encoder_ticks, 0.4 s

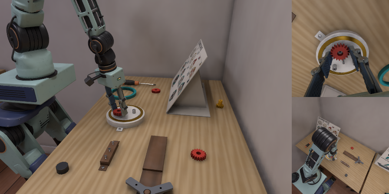R joints 27 25 24 143 6 9 -71, 345 31 63, 10 18 -98, -87 49 0, 48. Torso joints 355. Base. Camera 600 -701 466, -17 89 -42, 98 19 -1
2352,2329,2326,3679,2113,2152,1241,48,355,0,0,2048

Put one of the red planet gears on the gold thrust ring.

2344,2348,2316,3680,2108,2131,1242,43,355,0,0,2048
